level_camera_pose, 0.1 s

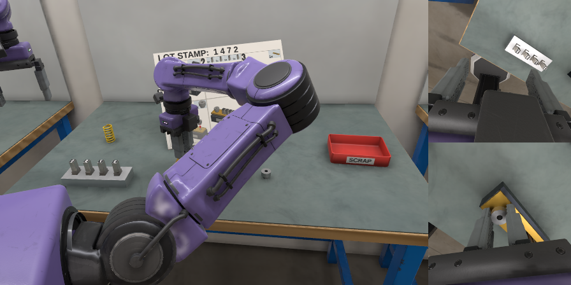R -105 447 702, 0 100 -1, 62 1 79, 24. L -474 270 702, 0 100 0, 97 0 25, 94. Camera 519, -3 52 86, 100 5 0
R474612425500600499562501579024 L381568426500600500597500525094

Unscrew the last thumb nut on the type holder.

R474611425500600499562500579021
